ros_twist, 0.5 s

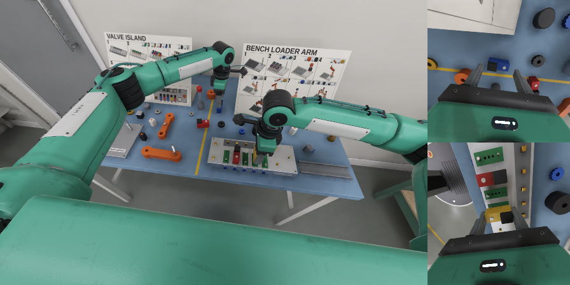R 442 -104 77, 0 1 -100, 100 0 0, 56. L 734 61 63, -1 0 -100, -100 5 1, 70. Base. Camera 129 9 547, 58 8 -81, 14 -99 0

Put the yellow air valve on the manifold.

right_twist: {linear: {x: -0.001, y: 0.001, z: -0.010}, angular: {x: 0.00, y: 0.00, z: 0.00}}
right_gripper: {position: 0.045}
left_twist: {linear: {x: 0.000, y: 0.000, z: 0.000}, angular: {x: 0.00, y: 0.00, z: 0.00}}
left_gripper: {position: 0.070}
cmd_vel: {linear: {x: 0.000, y: 0.000}, angular: {z: 0.000}}
